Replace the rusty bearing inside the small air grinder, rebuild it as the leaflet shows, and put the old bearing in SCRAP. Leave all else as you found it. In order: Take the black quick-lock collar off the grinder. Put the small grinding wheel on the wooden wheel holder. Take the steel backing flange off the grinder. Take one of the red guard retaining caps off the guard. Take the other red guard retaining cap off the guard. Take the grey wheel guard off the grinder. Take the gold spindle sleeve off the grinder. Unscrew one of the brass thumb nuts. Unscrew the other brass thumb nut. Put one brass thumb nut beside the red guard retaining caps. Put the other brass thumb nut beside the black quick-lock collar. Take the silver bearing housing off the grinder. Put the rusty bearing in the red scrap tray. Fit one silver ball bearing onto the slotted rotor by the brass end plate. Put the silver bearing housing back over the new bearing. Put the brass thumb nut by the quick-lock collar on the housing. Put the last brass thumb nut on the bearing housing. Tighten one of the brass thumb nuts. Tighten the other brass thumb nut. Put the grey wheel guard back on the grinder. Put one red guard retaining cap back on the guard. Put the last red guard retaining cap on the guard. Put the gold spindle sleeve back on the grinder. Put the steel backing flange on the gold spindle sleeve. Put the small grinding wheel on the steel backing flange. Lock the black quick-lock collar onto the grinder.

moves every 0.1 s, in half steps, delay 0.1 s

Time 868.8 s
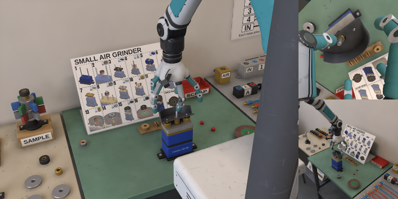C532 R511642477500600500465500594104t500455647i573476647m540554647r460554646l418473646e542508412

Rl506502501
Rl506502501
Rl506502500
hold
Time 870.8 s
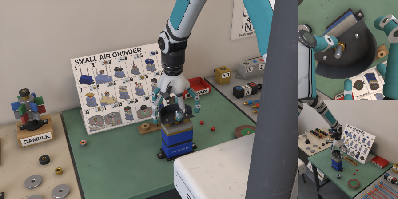C532 R511652477500600500465500594101t500458644i573476647m540554647r460554646l426476646e540512417

Rt500502501
Rt500498502i490503500m493490500r507490500l510503500
Rt500498502i484505502m489485500r511486500l517505502
Rt500497502i484505501m490486500r510487500l516505501
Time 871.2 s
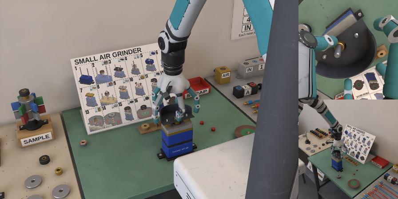C532 R511652478500600500465500594091t500457646i566478647m535547647r465547647l434478647e540512417

Rt500498501i487504500m493491500r507491500l514505500
Rt500498500i487504499l513504499
Rt500499499i485505499l517505499
Rt500498498l518505499
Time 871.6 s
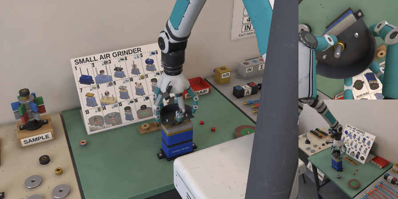C532 R511652478500600500465500594077t500457646i562481647m528539647r472539647l439481647e540512417

Ri485503500
Rt500497500
Rt500497501l517503499
hold
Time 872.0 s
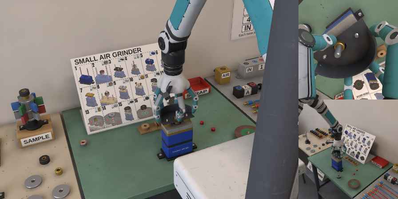C532 R511652478500600500465500594079t500453646i562482647m528539647r472539647l439482647e540512417

hold
Rt500503501i487502499m496494500r504494500l513502499
Rt500505502i486502499
Rt500506502
Rt500507501
Rt500505500
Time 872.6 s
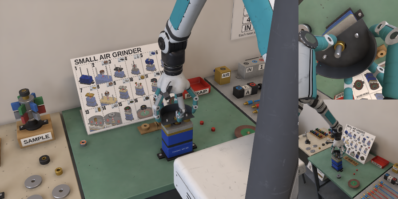C532 R511652478500600500465500594068t500457648i561481647m524534647r475534647l439481647e540512417

Rt500501499m498497499r502498500
hold
hold
Rt500496499m500499500r500499500
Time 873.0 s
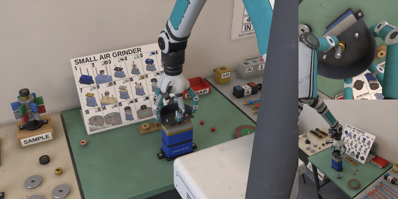C532 R511652478500600500465500594067t500458647i561481647m524533647r476533647l439481647e540512417

Rt500493498r500499499
Rt500491498
Rt500492499
Rt500500501m499498499
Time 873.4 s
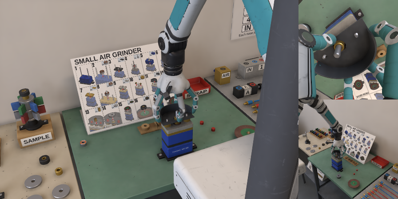C532 R511652478500600500465500594072t500451645i561481647m524534647r476533646l439481647e540512417

R502494499t500505501r501498499
R502492499
R502488499
R502484499
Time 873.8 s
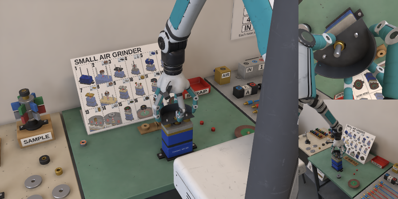C532 R511652478500600500465500594069t500454646i561481647m524533646r476533646l439481647e540512417

R502482499
R502478499
R503470497
R503464497
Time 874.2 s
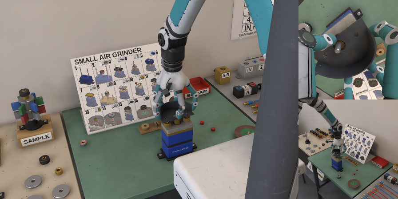C532 R511648478500600501465499594069t500454646i561481647m524533646r476533646l439481647e541510415

R504462499
R504464499
R502476499
hold
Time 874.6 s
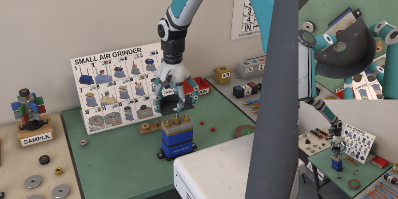C532 R511641478500600501465499594069t500454646i561481647m524533646r476533646l439481647e543507411

hold
hold
R486492502500496500500
R463488504501492502500
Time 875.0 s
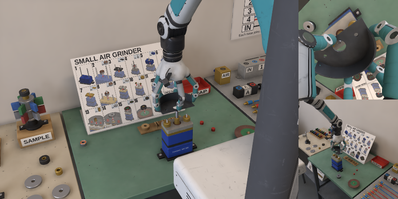C532 R511641478500600500464500593069t500454646i561481647m524533646r476533646l439481647e542507411

R437502510503486501500
R423522512503480503500
R418542511503476503500
R426556510504476505500
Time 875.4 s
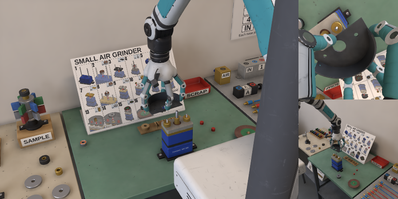C532 R496644480498600502453498588069t500454646i561481647m524533646r476533646l439481647e534513415

R438572508504474505500
R451580507506474504500
R462588507506474504500
R472592505506474504500
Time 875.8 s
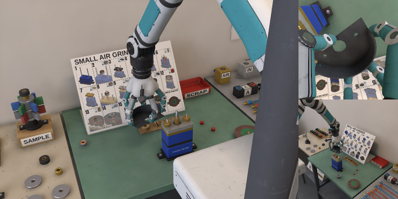C532 R483660482496600504438494578069t500454646i561481647m524533646r476533646l439481647e525525423

R483594500506476504500
R491590499505478502500
R498572501503484503500
R502554499503492503500
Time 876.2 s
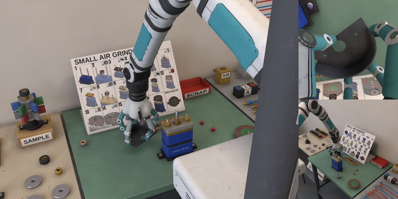C532 R479680483494600506425491566069t500454646i561481647m524533646r476533646l439481647e519537429

R502534499
R503522497500498500500
R504508499
hold
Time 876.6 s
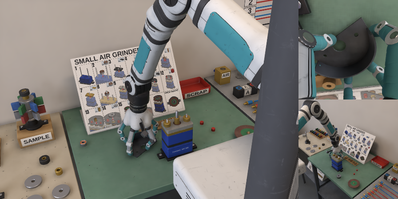C532 R479688483493600507424490564069t500454646i561481647m524533646r476533646l439481647e518541431

Rt500501501m500500501r501500501
Rt500502502r501500502
Ri510497500m506509500r494509501l490497500
Rt500502501i513495499m507510500r492510500l487495499
Rt500501500i516494498m507509499r493508499l484494498
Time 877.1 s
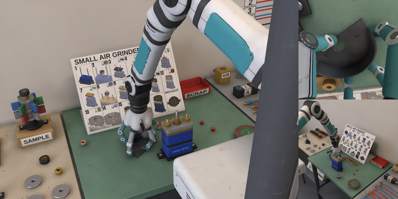C532 R479687483493600506424491564077t500456648i567480647m528539647r472539647l433480647e518541431

R501502502t500500498i510496499l490496499
Rt500499498i501500500m501500500r500500499l499500500
Rt500498497i496501501m499499500l504501501
R502500499t500498498i495502501l505502501
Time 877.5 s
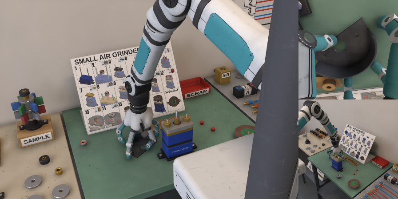C532 R479688483493600506424491564084t500455645i574477646m531543647r469542646l426477646e518542431

Rt500498500m499499500
Rt500499502r500499500
Rt500501504
Rt500503504
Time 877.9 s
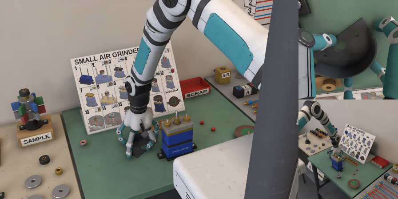C532 R479688483493600507424490564083t500455647i572478647m530542647r469542646l429478647e518542431

Rt500504503
hold
R500502500t500502500
R500498500t500500497
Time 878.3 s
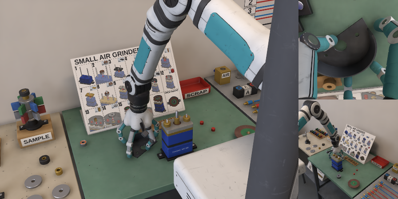C532 R479687483494600506424491564082t500457649i572478647m530542647r469541646l429478647e518541431

R502490499t500498495
R502476499t500496494
R502462499t500497499r500501500
R504462499t500499502i500499500l500499500
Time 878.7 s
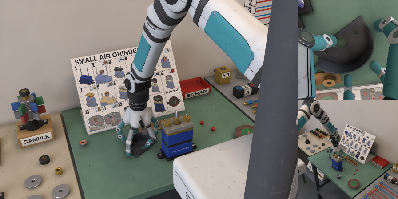C532 R479683483493600507424490564083t500454643i572478647m530542647r469541646l429478647e519538430

R504468499m501501500
R502482499t500501502
R502492499
hold
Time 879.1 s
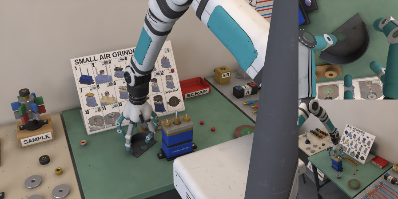C532 R479679483493600507424490564084t500455647i572477647m531543647r469542646l429477647e520535428

hold
R506474498500510500500t500502500i523492494m499498500r501499500l477492494
R507448497497520499500t500505500i541486482m497496500r503496500l458486482
R515432494495528498500t500509500m495493500r505493500
R523428493492534497500t500510500m494491500r506491500
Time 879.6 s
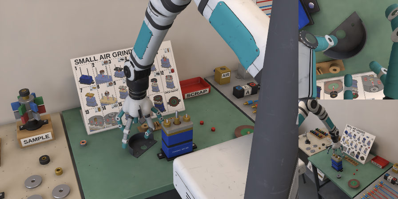C532 R481668482495600505435493575073t500461647i609465633m528538647r472538646l391464632e522529425

R530430490492538497500t500511500m493490500r507491500
R539432489492538497500t500511500m493490500r507491500
R548434485494538496500t500505500m493490500r507491500
R559434481494536496500t500505500m493490500r507491500
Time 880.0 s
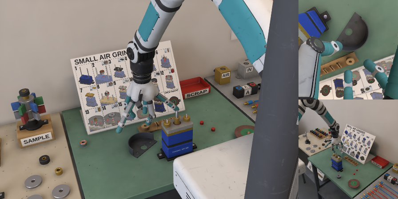C532 R488656480498600502456497590050t500472647i612463629m521529647r479529646l387463629e529519420

R574434475496522495500t500504500m493491500r507491500
R585436470t500510496i499500501m496495497r503495498l502501501
R588448471t500501500i501500500m499499500r500499500l500500499
R581466472t500499500m499498500r501499500l500500499
